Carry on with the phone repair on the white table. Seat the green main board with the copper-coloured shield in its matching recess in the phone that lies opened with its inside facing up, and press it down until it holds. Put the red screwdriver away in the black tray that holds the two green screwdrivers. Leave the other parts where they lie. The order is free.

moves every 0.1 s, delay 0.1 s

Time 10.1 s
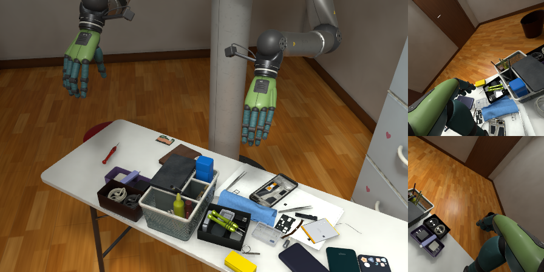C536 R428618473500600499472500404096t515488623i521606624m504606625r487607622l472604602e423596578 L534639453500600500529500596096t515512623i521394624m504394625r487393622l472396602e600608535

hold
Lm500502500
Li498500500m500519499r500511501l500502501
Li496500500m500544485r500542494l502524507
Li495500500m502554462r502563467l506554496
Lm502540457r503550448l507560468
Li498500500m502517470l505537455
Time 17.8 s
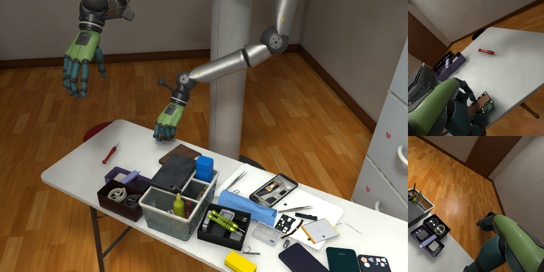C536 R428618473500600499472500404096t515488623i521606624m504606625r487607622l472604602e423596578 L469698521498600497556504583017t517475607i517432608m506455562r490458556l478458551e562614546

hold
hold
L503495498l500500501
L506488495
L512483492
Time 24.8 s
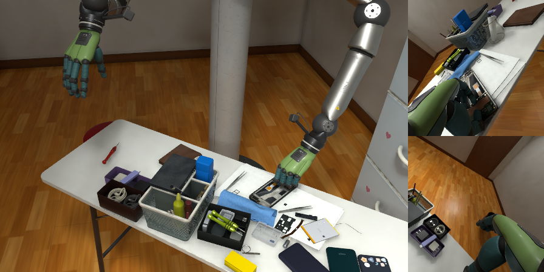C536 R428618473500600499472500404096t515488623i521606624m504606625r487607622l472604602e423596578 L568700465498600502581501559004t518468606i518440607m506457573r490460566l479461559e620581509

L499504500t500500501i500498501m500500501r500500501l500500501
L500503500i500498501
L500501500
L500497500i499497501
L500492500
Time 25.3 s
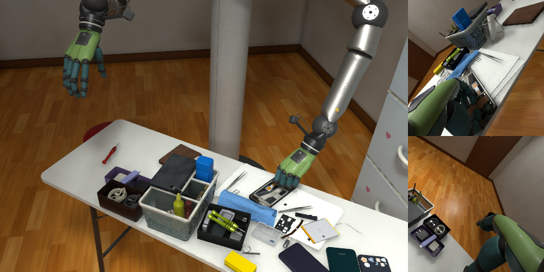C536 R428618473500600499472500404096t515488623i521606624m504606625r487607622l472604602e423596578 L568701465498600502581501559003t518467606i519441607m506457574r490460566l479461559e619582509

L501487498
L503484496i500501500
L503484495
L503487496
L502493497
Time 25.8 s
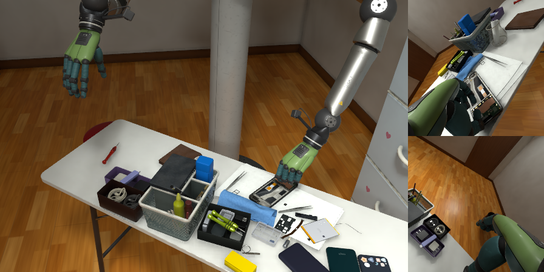C536 R428618473500600499472500404096t515488623i521606624m504606625r487607622l472604602e423596578 L569694463498600501581501559004t518467607i518439608m506457574r490460566l479461560e623576508

hold
hold
hold
Rm500499500
Ri498500500m500485500r500492501l500499501
Ri496500500m500453485r500462496l502480507
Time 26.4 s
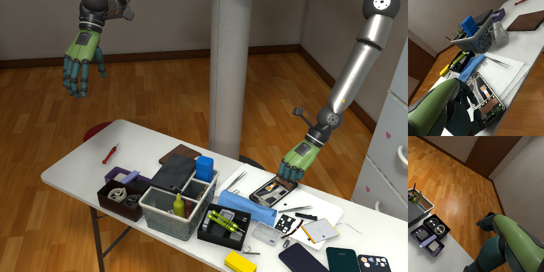C536 R428618473500600499472500404096t515488623i521606624m504605625r487606622l472604602e423596578 L570693463498600502581501559004t518467607i518439608m506457574r490460566l479461560e624575507

Ri495500500m501446465r502438471l505448498
Rm502460454r502448450l507438471
Ri498500500m502483465r503475452l505460452
Rr501496474l502488464
Rl500501484
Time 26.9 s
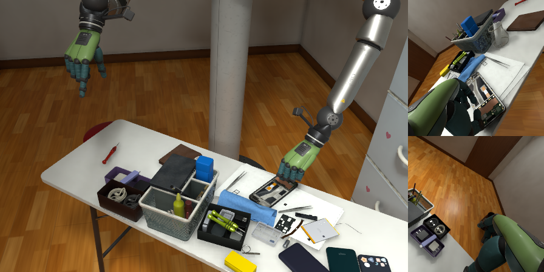C536 R428618473500600499472500404071t515488623i516605624m506544577r490540571l479537569e423596578 L570693463498600502581501559004t518467607i518439608m506457574r490460566l479461560e624575507

Rm500500499r500500498
R500503501500501500500t500505501i500495501r500500499l500500497
R500507503500504500500t500511501i500489501
R500513506500508500500t500512501i500488501
R499520509500511501500t500511499i500488495
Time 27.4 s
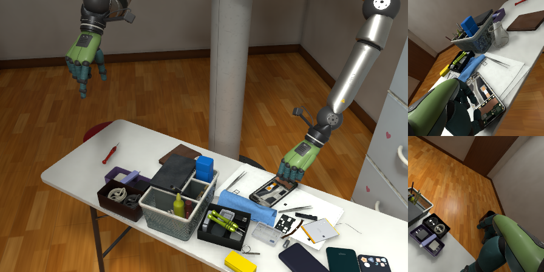C536 R428621474500600499468500405059t515496624i515596625m506543575r490540566l478539560e423597578 L570693463498600502581501559004t518467607i518439608m506457574r490460566l479461560e624575507

R499526512499514501500t500510494i500487487
R499530514499517501500t500512486i500487483
R498533516500519501500t501511484i501490488
R499534516500519501500t500509488i501490495
R499534515499519501500t501510494i501497499
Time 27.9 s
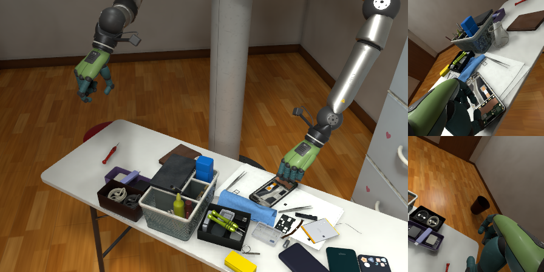C536 R427636482499600499441499419030t516515610i516576608m506543575r490540566l478539560e431604585 L570693463498600502581501559004t518467607i518439608m506457574r490460566l479461560e624575507

R499533515499519501500t500505499
R499532514500519501500t500503499i501495498m500500499r500500499l501501499
R499531513500518501500t500498500i500498500l501500500
R499529512500518501500t501502500i500498501
R499527512500519501500t500502500i500498500e513504498
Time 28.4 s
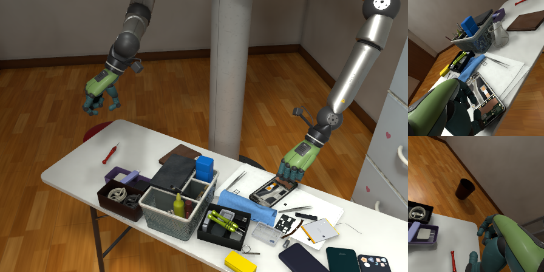C536 R426654489498600499417497445021t516521606i517570607m506543574r490540566l479539559e442610590 L570693463498600502581501559004t518467607i518439608m506457574r490460566l479461560e624575507

R500531513500519501500t500509498i501491497m500500497r500500498l500500498e504501497
R499538514500518501500t500500499i500499500m500500501r500500501l500501500e506501498
R498543516500518501500t500499500i499503501r500500501e514503497
R499544516500518501500m500500502l500500501e518504494
R499542514499517501500
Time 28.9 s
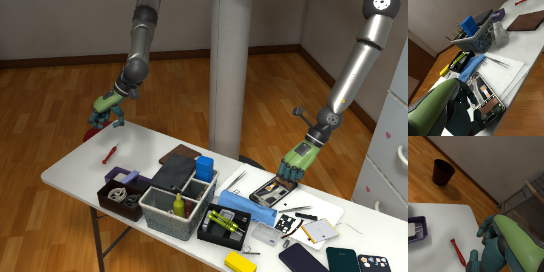C536 R426674497496600500403496477017t517524606i517569607m506543574r490540566l479539559e448612589 L570693463498600502581501559004t518467607i518439608m506457574r490460566l479461560e624575507

R499538512499517501500i500501500
R500530510500514501500
R500522507500510501500
R500514505500506501500
R500505502500503500500
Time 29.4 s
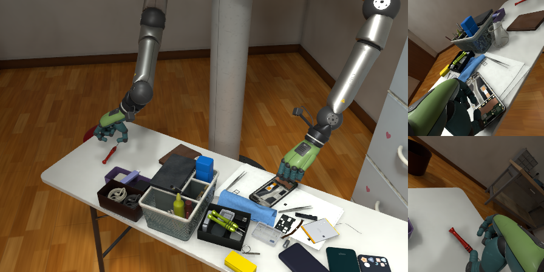C536 R425692503495600500400495503018t516523606i517570607m506543574r490540566l479539560e456612582 L570693463498600502581501559004t518467607i518439608m506457574r490460566l479461560e624575507

hold
hold
hold
R497508497t500501500
R495516493t501503500i501496499m500500499r500500499l500500499
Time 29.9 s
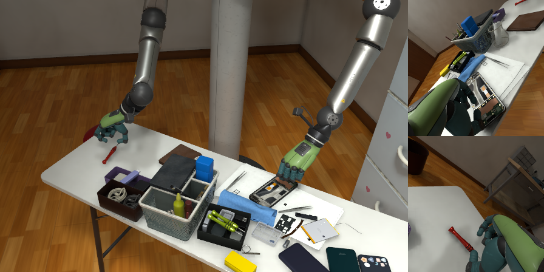C536 R425693503495600500400495505018t516523606i517570607m506543574r490540566l479539560e457612582 L570693463498600502581501559004t518467607i518439608m506457574r490460566l479461560e624575507

R494520492t500502500i500498500m500501500r500501500l501500500
R495521494t500502500i500498500m500500499
R497518496t501507498i501494498m500500498r500500498l500500498
R499512498t500499500i500499500m500500501r500499500l499500500
R500506500t500503499i500496499m500500499r500500499l500500499
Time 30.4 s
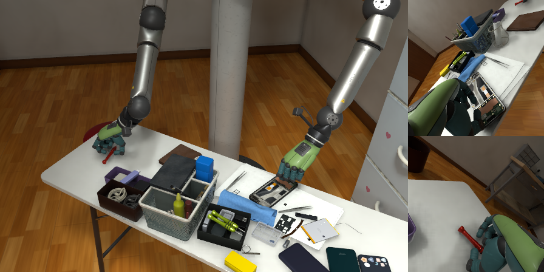C536 R422703500495600500400495505010t517529605i518565606m506544573r490540565l479539558e458607570 L570693463498600502581501559004t518467607i518439608m506457574r490460566l479461560e624575507

Rt500497501i499503501m500500502r500500501l500500501
Rm500500501
hold
Rt500501501i500498501
Rt500504501i500496501
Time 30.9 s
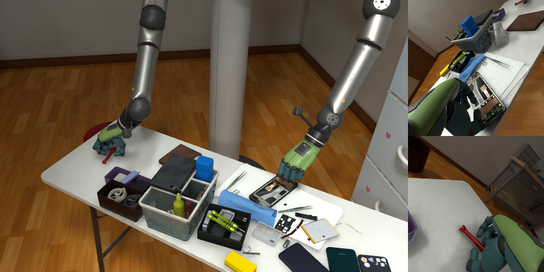C536 R423704500495600500400495505013t517527606i517567607m506544574r490540566l478539559e458606568 L570693463498600502581501559004t518467607i518439608m506457574r490460566l479461560e624575507

Ri500495501
Rt501504500i501495500
Ri501494499
Rt500502500i501494499
Rt500502500i501495500
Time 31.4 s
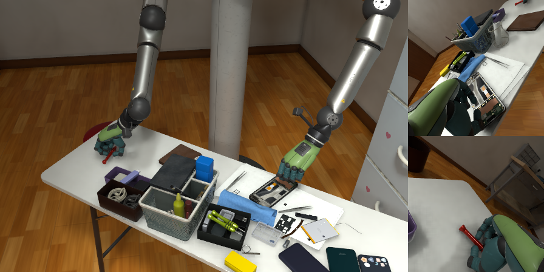C536 R423704500495600500400495505004t518532606i518560608m506544574r490540566l478539559e458606568 L570693463498600502581501559004t518467607i518439608m506457574r490460566l479461560e624575507

Rt500502500i501495500
Rt500499500i500499500
Rt500502499i500498498m500500499r500500499l501500499
Rt500505498i500496497m500500497r500500497l501500497
Rt501506498i501495497
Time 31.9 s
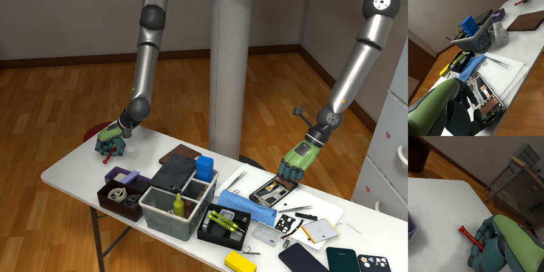C536 R423704500495600500400495505001t518533606i519556607m506544574r490540565l479539559e458606568 L570693463498600502581501559004t518467607i518439608m506457574r490460566l479461560e624575507

Rt501506498i501493497m500500497r500500497l501500497
Rm500500497r500500497l501501498
Rt501506497m500500497l500501498
Rm500500497r500500497l500500498
Rm500500497l500500498
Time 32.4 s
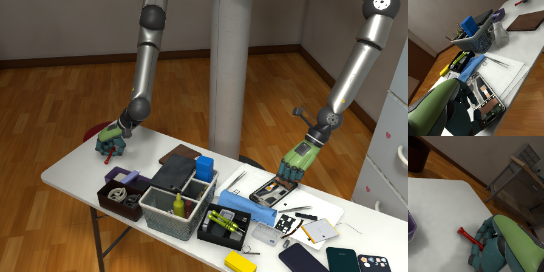C536 R423704500495600500400495505000t518535606i519555607m506544569r490540561l479540554e458606568 L570693463498600502581501559004t518467607i518439608m506457574r490460566l479461560e624575507

R500499500m500500497r500501497l500501498
R500494500
R500488500m500500497l500501499
R500483500t501506498r499501499l500501499
R500479500
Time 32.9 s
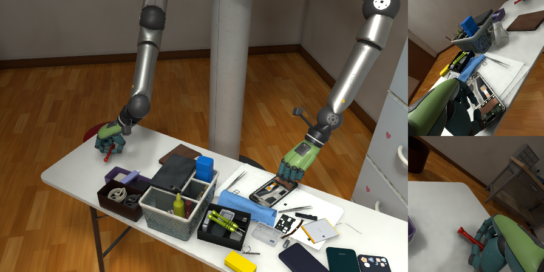C536 R423700500495600500400495505000t518535605i519556608m506544564r491541557l479541552e457608571 L570693463498600502581501559004t518467607i518439608m506457574r490460566l479461560e624575507

R500481501m500501499r499501499
R500486500
R500493499
R500498500r500502499
hold
